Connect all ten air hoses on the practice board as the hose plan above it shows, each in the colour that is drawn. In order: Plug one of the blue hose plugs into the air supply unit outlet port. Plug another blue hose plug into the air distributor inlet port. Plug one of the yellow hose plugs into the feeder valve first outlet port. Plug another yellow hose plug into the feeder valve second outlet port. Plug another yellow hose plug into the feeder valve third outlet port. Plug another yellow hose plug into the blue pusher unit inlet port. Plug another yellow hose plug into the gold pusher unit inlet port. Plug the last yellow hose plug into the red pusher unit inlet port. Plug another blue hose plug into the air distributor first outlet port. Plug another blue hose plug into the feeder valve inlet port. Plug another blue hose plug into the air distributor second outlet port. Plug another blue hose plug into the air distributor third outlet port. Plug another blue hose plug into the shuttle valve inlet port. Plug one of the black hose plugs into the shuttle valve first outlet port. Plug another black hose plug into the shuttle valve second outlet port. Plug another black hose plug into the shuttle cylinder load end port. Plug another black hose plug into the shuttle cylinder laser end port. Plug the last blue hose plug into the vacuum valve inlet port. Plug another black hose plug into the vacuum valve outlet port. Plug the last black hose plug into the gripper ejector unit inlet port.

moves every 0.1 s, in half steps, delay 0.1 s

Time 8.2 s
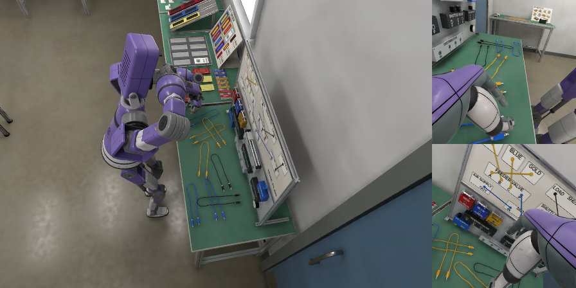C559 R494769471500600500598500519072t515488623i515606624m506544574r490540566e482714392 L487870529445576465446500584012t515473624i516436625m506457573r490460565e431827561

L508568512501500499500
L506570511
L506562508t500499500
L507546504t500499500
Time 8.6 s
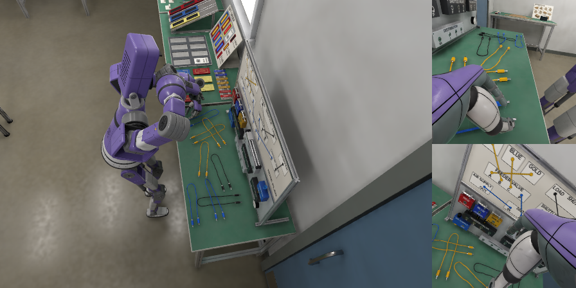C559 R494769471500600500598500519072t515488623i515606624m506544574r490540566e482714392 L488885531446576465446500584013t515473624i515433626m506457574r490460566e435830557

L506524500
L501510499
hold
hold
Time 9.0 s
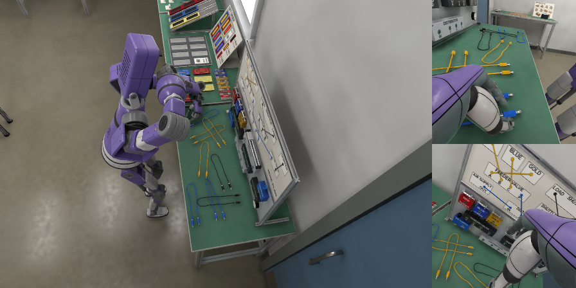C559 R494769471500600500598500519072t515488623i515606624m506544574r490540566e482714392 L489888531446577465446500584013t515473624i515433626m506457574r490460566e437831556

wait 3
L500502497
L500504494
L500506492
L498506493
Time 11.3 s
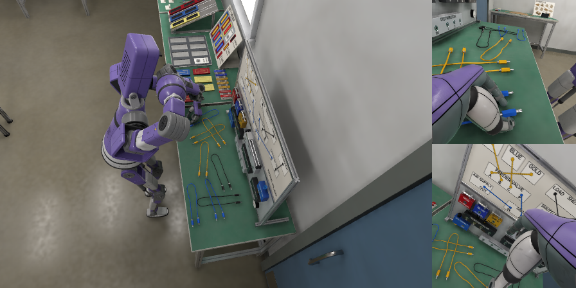C559 R494769471500600500598500519072t515488623i515606624m506544574r490540566e482714392 L489891529446577466446500584012t515472624i515434626m506457574r490460566e437832554

Lt502478492i504522492m500500497r500500497
Lt502476490i504522490m500500497r500500497
Lt502481492i503517492m500500497r500500497
Lt501484494m500500497r500500497
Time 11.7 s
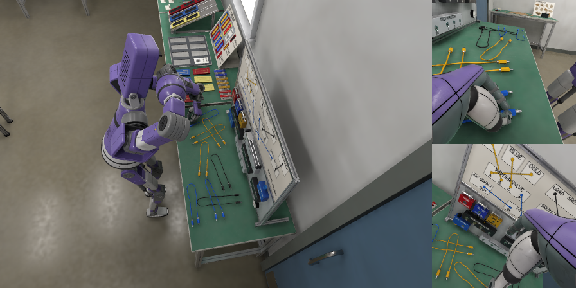C559 R494769471500600500598500519072t515488623i515606624m506544574r490540566e482714392 L489891529446577465446500584000t517459621i519447622m506457571r490460563e437832554

Lt501484493m500500497r500500497
Lm500500497r500499497
Lm500500497r500499497
hold
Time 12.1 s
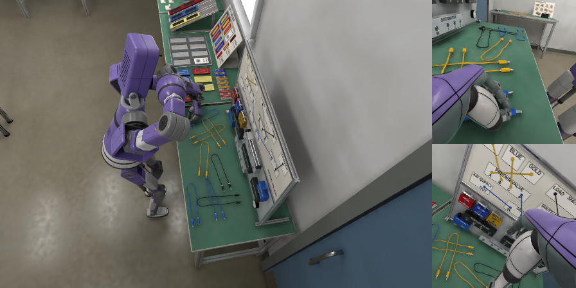C559 R494769471500600500598500519072t515488623i515606624m506544574r490540566e482714392 L489891529446577465446500584000t517458621i521447622m506456567r490459559e437832554

Lm500500497r500499498
Lt501486494
L497498500503500497500t500492496i498511495m500500501r500500501
L496494499504500493500t498504501i496499500m500500506r500501505
L493486499507502490500t498517504i495486503m500499508r500502508
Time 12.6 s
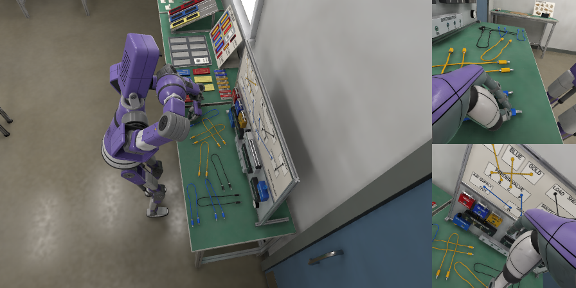C559 R494769471500600500598500519072t515488623i515606624m506544574r490540566e482714392 L489891529447577466446500584000t517457621i520447622m506456564r490458557e436832555

L491482498508504488500t499518504i497483503m500500506
L493478496507504487500i498487502m500500505r500500504
L494478495507502487500t500505500i499496500m500500502
L496482496505502491500t500501500m500500501
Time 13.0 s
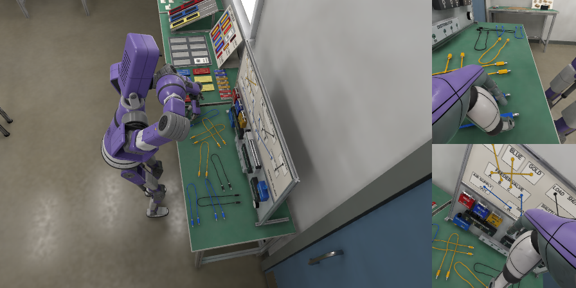C559 R494769471500600500598500519072t515488623i515606624m506544574r490540566e482714392 L487887529454584472448500586017t515475625i515431625m507456574r490460565e428831558

L497490497503500494500
L500494497
hold
L500500500
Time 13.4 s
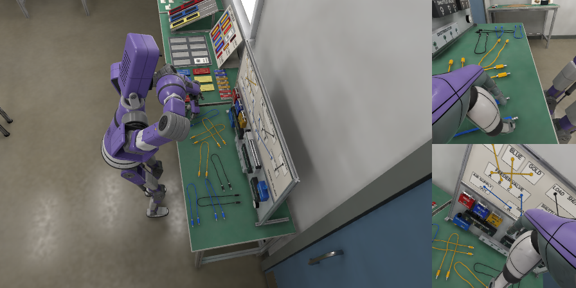C559 R494769471500600500598500519072t515488623i515606624m506544574r490540566e482714392 L487885528457587474448500586017t515476625i515431625m507456574r490460566e426830559

hold
hold
Lt500504501i499494502
Lt500515502i499482502
Lt500527500i500473500
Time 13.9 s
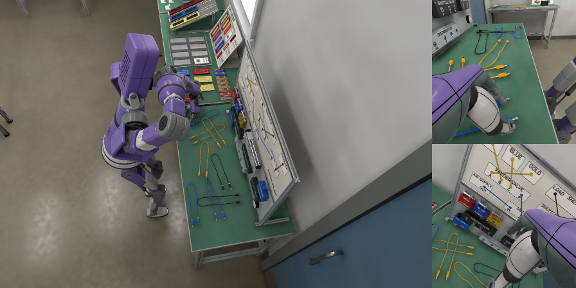C559 R494769471500600500598500519072t515488623i515606624m506544574r490540566e482714392 L487885528457587474448500586022t515478625i515427627m507456574r490460566e426830559

Lt501530498i501472497
Lt500522497i501481497
hold
hold
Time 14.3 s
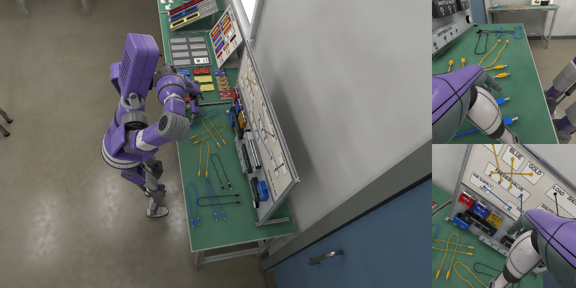C559 R494769471500600500598500519072t515488623i515606624m506544574r490540566e482714392 L487885528457586474448500586070t515511623i515396624m507456574r490460566e426830559

hold
Lt500494502i500502501
Lt500488501i500508501
Lt501485501i500512501
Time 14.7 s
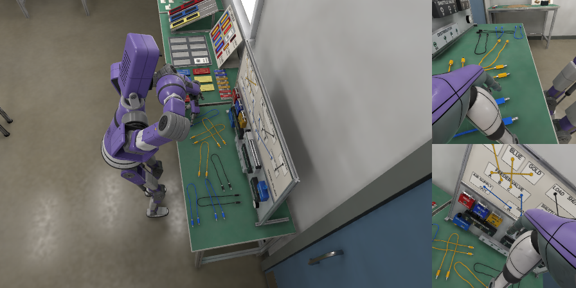C559 R494769471500600500598500519072t515488623i515606624m506544574r490540566e482714392 L487885528457586474448500586063t515506625i515400625m507456574r490460566e426830559

Lt501489498i500513497
Lt500492493i500511490
Lt500490486i500512483
Lt500490485i501510486
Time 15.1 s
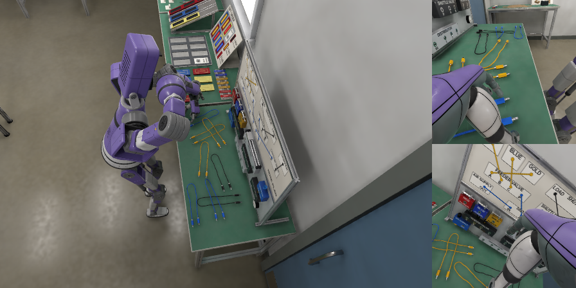C559 R494769471500600500598500519072t515488623i515606624m506544574r490540566e482714392 L487885528457586474448500586038t515490617i515419615m507456574r490460566e426830559

Lt501490489i501510493
Lt501488495i501510499
Li501505500
Lt501497499i501505499
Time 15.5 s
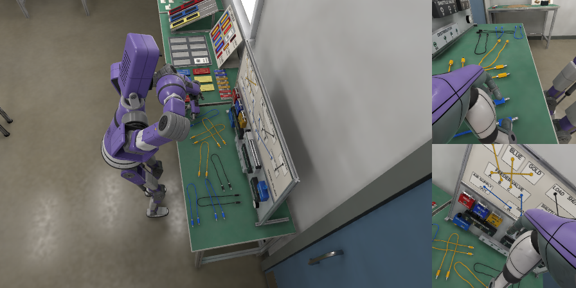C559 R494769471500600500598500519072t515488623i515606624m506544574r490540566e482714392 L487885528457586474448500586018t517477607i517430608m507456574r490460566e426830559

Lt500501500
Lt500501500
Lt500497500i500501500
Lt500498500
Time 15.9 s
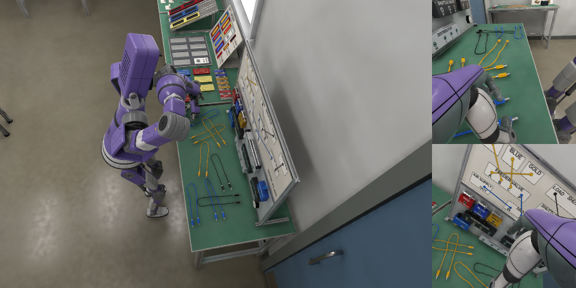C559 R494769471500600500598500519072t515488623i515606624m506544574r490540566e482714392 L487885528457586474448500586016t517476607i518433607m507456574r490460566e426830559

Lt500497499i500504499
Lt500499500i500500501
Lt500498500i500502500
Li500498500
Li500499500
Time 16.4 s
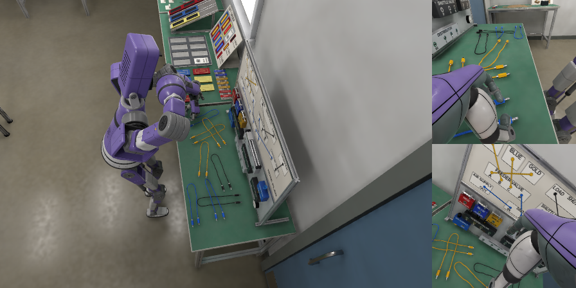C559 R494769471500600500598500519072t515488623i515606624m506544574r490540566e482714392 L487885528457586474448500586012t517473606i518435608m507456574r490460566e426830559

hold
hold
L499508501500502500500
L500516503500504500500
L500526503500506500500
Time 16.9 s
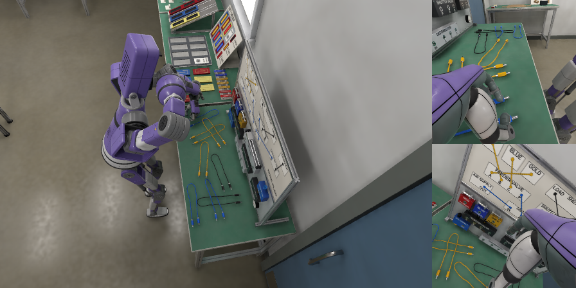C559 R494769471500600500598500519072t515488623i515606624m506544574r490540566e482714392 L487886529457586474450500586012t517472606i518434608m507456574r490460566e427831559

L499534501503508500500
L497530500
L499518501500502500500
L500508500
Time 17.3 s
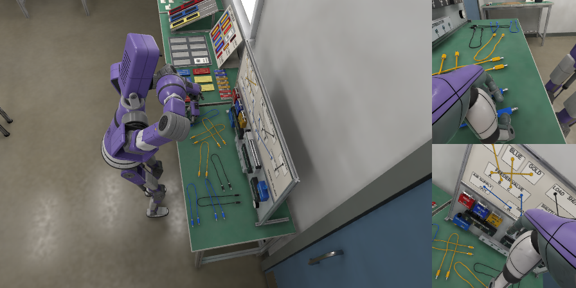C559 R494769471500600500598500519072t515488623i515606624m506544574r490540566e482714392 L487892529456587477453500588012t517472606i518434608m507456574r490460566e429832557

hold
hold
hold
L501504501
L501506501
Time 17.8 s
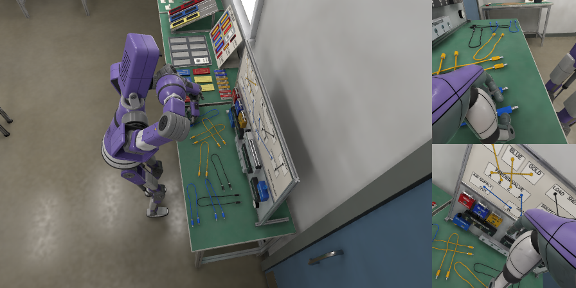C559 R494769471500600500598500519072t515488623i515606624m506544574r490540566e482714392 L487893529456587477453500588012t517472606i518434608m507456574r490460566e430832556

L500508500
L499508499501500499500
L499510499
L499510499
